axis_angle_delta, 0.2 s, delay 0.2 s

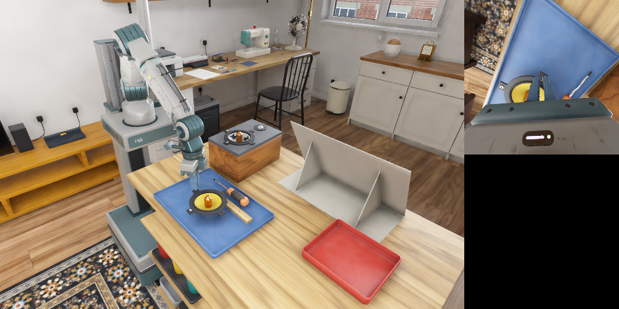R 615 -39 90, 0 0 -100, -59 81 0, 8. Base. Camera 1314 -454 718, -65 54 -53, 64 77 0

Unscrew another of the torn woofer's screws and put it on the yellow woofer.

position: 0.0 0.0 -0.6; rotation: -0.13 -0.99 -0.02 0.1; gripper: 0.5
base: 0.0 0.0 0.0
